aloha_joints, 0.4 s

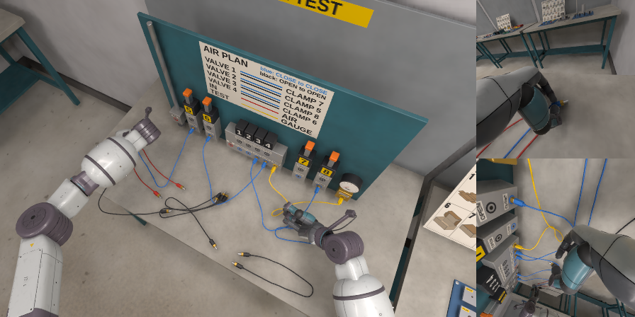R joints 90 41 -57 93 98 -60 139, 828 -25 943, 21 98 -3, 0 -3 -100, 8, tips 24 38 133, 26 79 136, 9 54 93. L joints 98 52 -69 62 37 -99 136, 830 690 811, 25 18 -95, 55 -84 -2, 0, tips 24 -42 133, 27 -70 136, 9 -55 82. Torso joints 377. Base. Camera 469 -84 1949, 40 25 -88, 49 -87 -3
[1.702, 0.906, -1.200, 1.082, 0.644, -1.727, 2.366, 0.00, 0.024, -0.042, 0.133, 0.027, -0.070, 0.136, 0.009, -0.055, 0.082, 1.563, 0.715, -0.989, 1.617, 1.710, -1.051, 2.420, 0.07, 0.024, 0.038, 0.133, 0.026, 0.079, 0.136, 0.009, 0.054, 0.093, 0.377, 0.000, 0.000, 0.000]

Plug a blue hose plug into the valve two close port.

[1.722, 0.918, -1.213, 1.101, 0.656, -1.744, 2.364, 0.00, 0.025, -0.045, 0.132, 0.028, -0.066, 0.134, 0.009, -0.054, 0.082, 1.560, 0.714, -0.990, 1.614, 1.710, -1.049, 2.417, 0.07, 0.023, 0.037, 0.133, 0.027, 0.079, 0.136, 0.009, 0.054, 0.092, 0.379, 0.000, 0.000, 0.000]
